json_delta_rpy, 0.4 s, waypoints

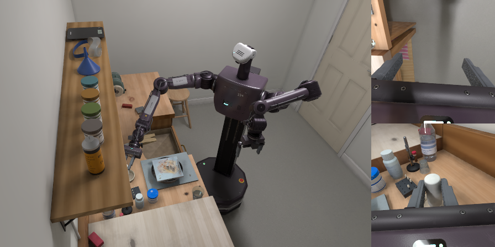R 772 -365 94, 92 25 -30, 26 -97 0, 28. L 460 213 256, 0 0 -100, -67 74 0, 110. Camera 1480 306 1277, -68 -32 -66, -47 88 7

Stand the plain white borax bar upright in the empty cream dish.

{"right": {"position": {"x": -1.0, "y": -0.7, "z": -17.3}, "grip": 0.20}, "left": {"position": {"x": -0.2, "y": 0.0, "z": 0.1}}}
